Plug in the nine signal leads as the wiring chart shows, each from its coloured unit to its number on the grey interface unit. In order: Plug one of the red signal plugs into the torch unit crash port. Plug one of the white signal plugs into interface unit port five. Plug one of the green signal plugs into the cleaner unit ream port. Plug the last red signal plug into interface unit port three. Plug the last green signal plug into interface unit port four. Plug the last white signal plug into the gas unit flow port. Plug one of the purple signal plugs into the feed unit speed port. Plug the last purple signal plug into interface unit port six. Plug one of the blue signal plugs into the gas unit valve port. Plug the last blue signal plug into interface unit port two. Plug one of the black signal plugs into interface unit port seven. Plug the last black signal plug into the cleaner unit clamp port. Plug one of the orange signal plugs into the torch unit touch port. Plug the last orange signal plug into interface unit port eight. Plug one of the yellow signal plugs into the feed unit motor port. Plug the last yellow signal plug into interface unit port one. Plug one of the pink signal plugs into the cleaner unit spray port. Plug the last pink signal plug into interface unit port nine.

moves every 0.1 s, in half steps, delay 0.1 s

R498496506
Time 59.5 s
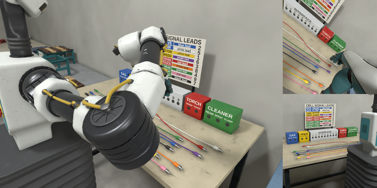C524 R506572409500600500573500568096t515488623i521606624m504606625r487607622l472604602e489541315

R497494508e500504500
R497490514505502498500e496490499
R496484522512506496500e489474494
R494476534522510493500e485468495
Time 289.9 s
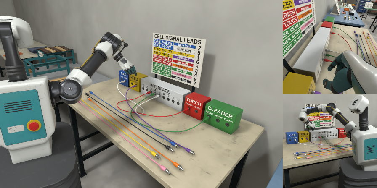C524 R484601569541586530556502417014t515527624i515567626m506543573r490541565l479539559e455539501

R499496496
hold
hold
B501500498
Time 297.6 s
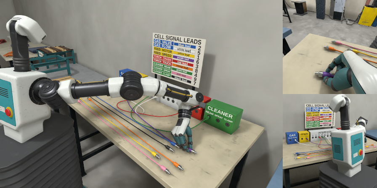C524 R550641419533587463425501434002t515534624i519557625m507544566r491540559l479540553e485570432

Rt503515496i499487495m500500497l500501498
Rt504512497i496489496m500501498r499501498
Rt506511497i492489496m500501498l500501499
Ri498488495r499501499
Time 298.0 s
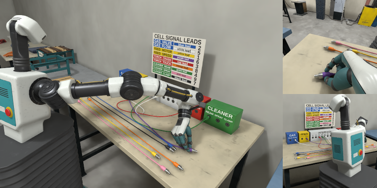C524 R550641419533587463425501434003t515533625i518558626m507545563r490542556l478541551e485570432

Ri500489496r500502499
hold
hold
R492494499
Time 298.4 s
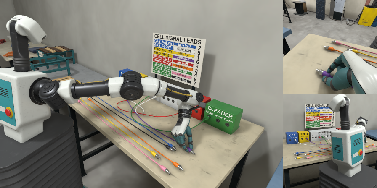C524 R550641419533587463425500434004t519533625i516558625m507545562r490543555l478542551e485570432

Rt500513496
hold
hold
R497476497
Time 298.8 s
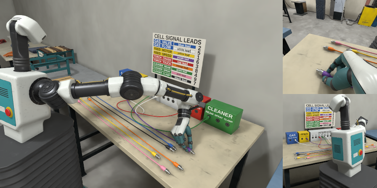C524 R550641419533587463425501434004t519533625i516558625m507545562r490543555l478542551e485569431

R496454501t499512496
R493436512500490500500
R490434526498476499500
R488448551498456499500
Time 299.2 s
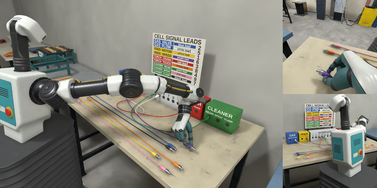C524 R550632421535587464428500431004t518533625i516558626m507545562r490543555l478542551e483562428

R486468569500442500500i502489496
R488480581500432500500
R487484583500430500500t500515495i502487495
R487482583500430500500t500517494i503484494
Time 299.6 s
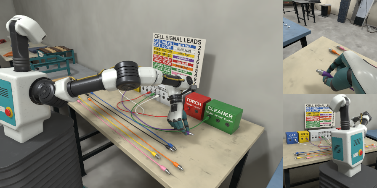C524 R549626436547586481463500407004t518533625i516558625m507545562r490543555l478542551e480554422

R486482580500432500500t499515495i502486495
R488484579500430500500t499512496i502489496
R488486579500430500500
R491488571502440501500
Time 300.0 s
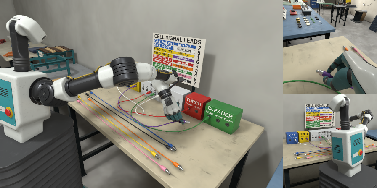C524 R547624454550587505511500401004t517533624i516558625m507545562r490543555l478542551e478551418

R493490559503452499500t501514496i502486495
R496492535501472498500t501513496i502487495
Rt501512497i502488496
R497496501500498500500
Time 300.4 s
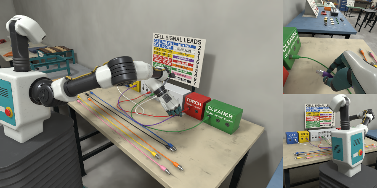C524 R546623464547586519538500408004t516533624i516558625m507545562r490543555l478542551e478550417

Ri502489496
hold
B502504502
B507514506
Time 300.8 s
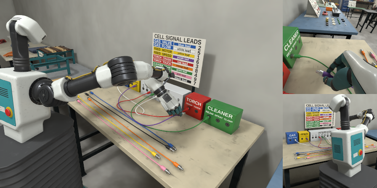C524 R546623465546587519539500408004t516533625i516558625m507545562r490543555l478542551e477550417

B513528512
B519541518
B523549522
B525551522
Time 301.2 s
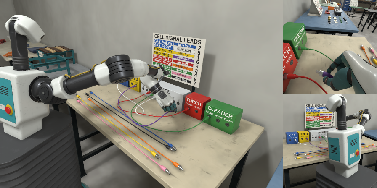C524 R536623483545586521542500409004t516533625i516558625m507545562r490543555l478542551e468549436

B523548521
B518538517
B511524511
hold
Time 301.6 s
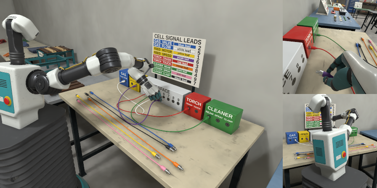C524 R521622510545587523547499412004t516533625i516558625m507545562r490543555l478542551e458550455

hold
hold
hold
hold
